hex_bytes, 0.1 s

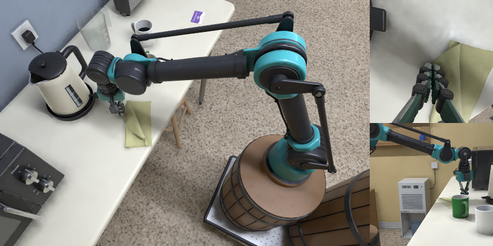R -229 844 491, 0 100 0, 100 0 4, 1. Camera 1766, 2 89 47, 100 -2 0

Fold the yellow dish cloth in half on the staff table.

813821766849814797FB8
